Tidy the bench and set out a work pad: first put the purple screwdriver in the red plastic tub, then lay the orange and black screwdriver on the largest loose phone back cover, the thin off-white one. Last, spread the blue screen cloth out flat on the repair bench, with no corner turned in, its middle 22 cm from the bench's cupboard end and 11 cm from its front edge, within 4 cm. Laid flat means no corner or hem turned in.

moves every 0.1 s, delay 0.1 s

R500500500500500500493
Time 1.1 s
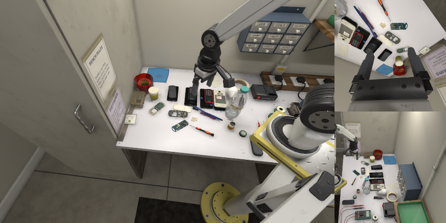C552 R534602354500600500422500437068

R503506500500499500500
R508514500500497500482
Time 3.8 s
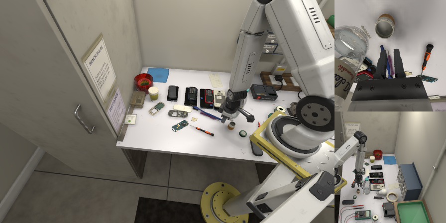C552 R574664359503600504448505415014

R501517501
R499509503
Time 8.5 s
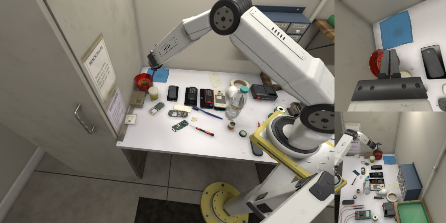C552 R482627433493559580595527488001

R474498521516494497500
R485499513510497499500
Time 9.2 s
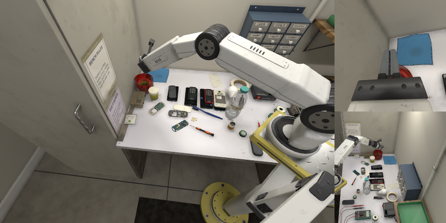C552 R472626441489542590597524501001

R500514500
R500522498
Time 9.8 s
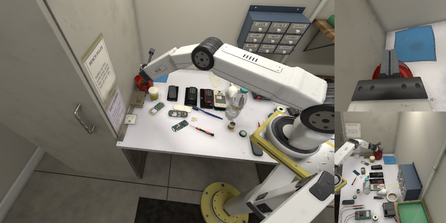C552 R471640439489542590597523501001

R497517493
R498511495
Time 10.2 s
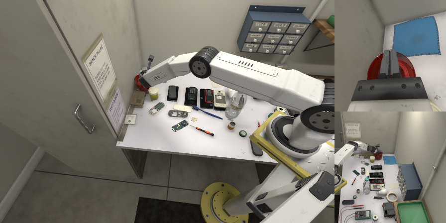C552 R470645436489542590597523501014

hold
hold
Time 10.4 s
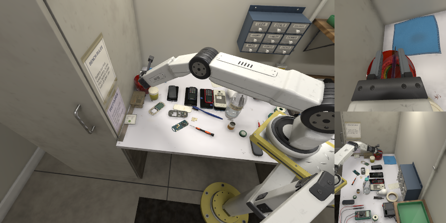C552 R470646436489542590597523501030

hold
hold
R501491496499499499500
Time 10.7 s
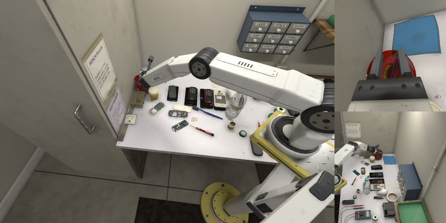C552 R470646436489542590597523501030

R502482491499499498500
R503473485497499498500
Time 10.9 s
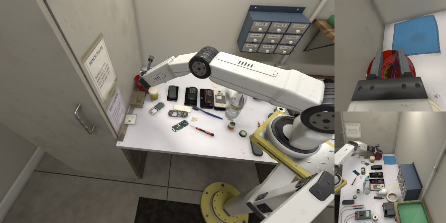C552 R470643435489543590597522502030

R506470480495500498500
R513471473491502501500
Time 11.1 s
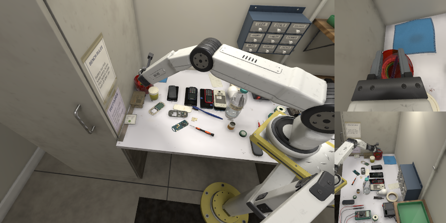C552 R471637431489546588598521502030

R522478466485505504500
R529488462481509508500
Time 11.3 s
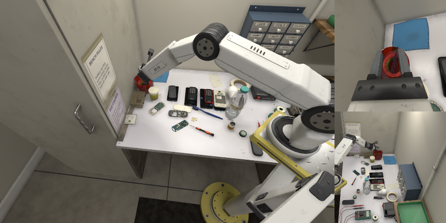C552 R474631425490552585597522498030

R534498462479512510500
R536504462479515511500
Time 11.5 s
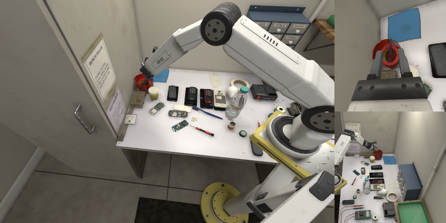C552 R481630417492563577595527487030

R536505463479517512500
R535505463480518512500
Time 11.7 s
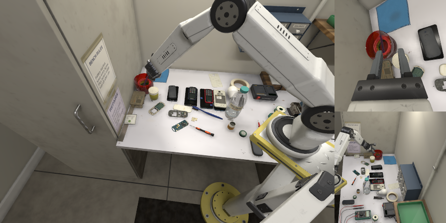C552 R489630409494574567591532472030

R535505464481518512500
R534506464482519512500
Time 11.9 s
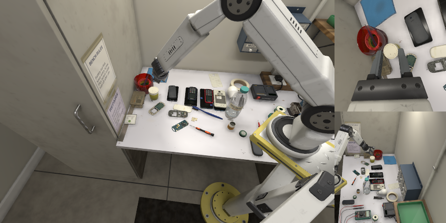C552 R496631401495582556583535456030

R533508465483521511500
R532510466484522510500
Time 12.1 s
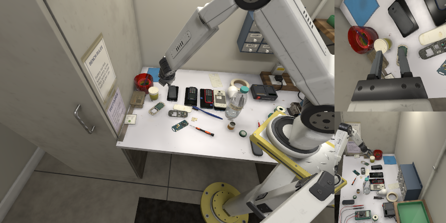C552 R503632393495589546572535440030

R532511466484522510500
R531513467485523509500
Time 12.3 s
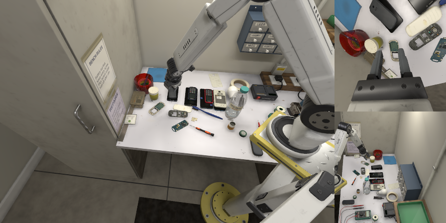C552 R510635386495593536559532426030

R530515468486523508500
R530517468487524507500
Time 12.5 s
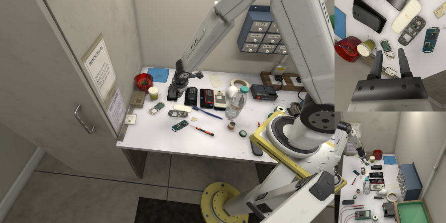C552 R517638379494596527543527414030

R529518469488525506500
R529521469489526504500
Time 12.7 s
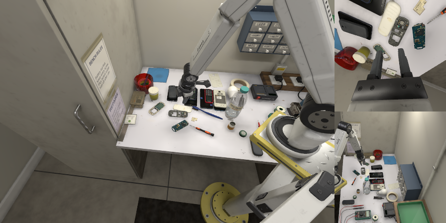C552 R523641372493598519525520405030

R529523470490525503500
R526522473491523501500
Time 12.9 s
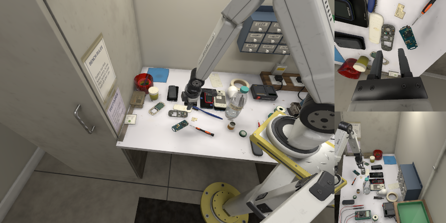C552 R529646365493599512505513401030

R523522476493521500500
R522523477494521499500
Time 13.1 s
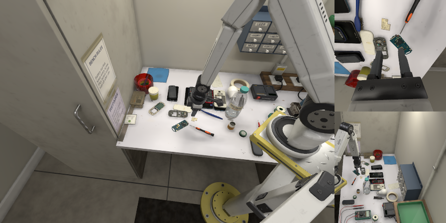C552 R535650360494600507489506401030

R525526475494522498500
R525526476496521497500
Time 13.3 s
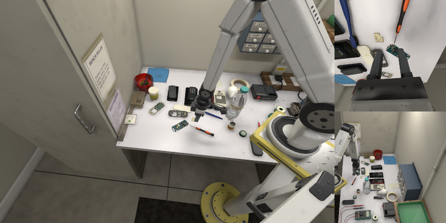C552 R540656355496600503473502404030

R519521482498517497500
R512513488498511497500
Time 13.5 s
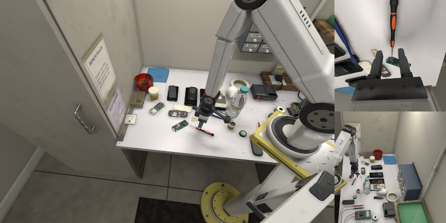C552 R545661350498600501459500409030

R505505495
R501501499
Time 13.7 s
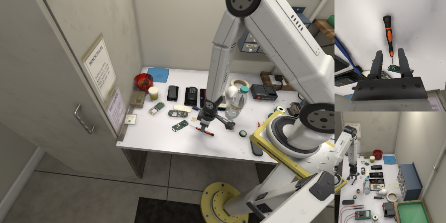C552 R547663348500600500453500412030

R500500500
hold
R500502500
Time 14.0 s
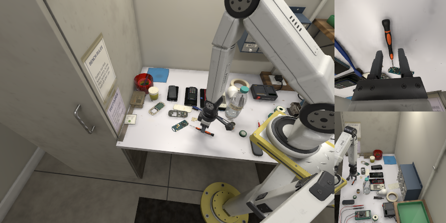C552 R547663348500600500453500412030

R500508500
R500513501500500500497
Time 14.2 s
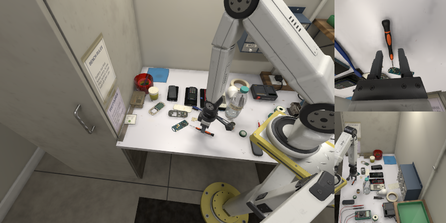C552 R547665348500600500453500412030

R501515500
R501512500500501500500
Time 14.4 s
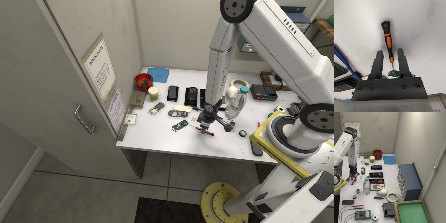C552 R547668348500600500453500412027

R500507500
hold
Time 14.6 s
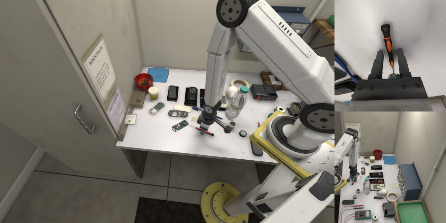C552 R547670348500600500452500412027

hold
R500500500500500500473
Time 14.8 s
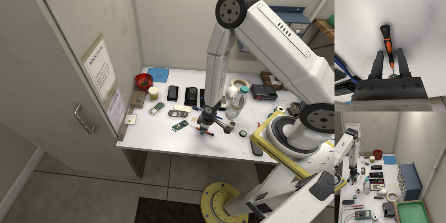C552 R547670348500600500452500412027

hold
hold
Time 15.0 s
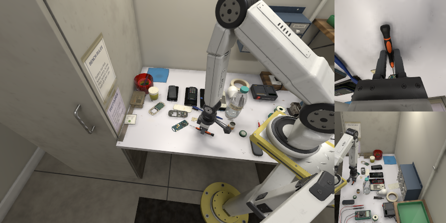C552 R547670348500600500452500412009

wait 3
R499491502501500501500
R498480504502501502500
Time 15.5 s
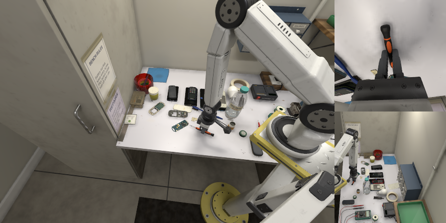C552 R547670348500600500452500412009

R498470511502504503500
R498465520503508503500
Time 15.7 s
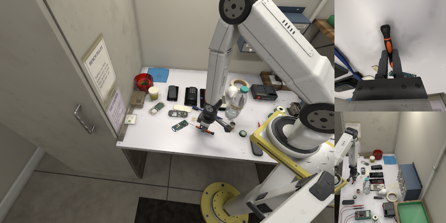C552 R547664349498600501451500413009

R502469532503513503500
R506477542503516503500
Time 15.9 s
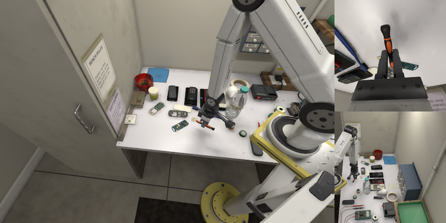C552 R546657355496600504445501417010

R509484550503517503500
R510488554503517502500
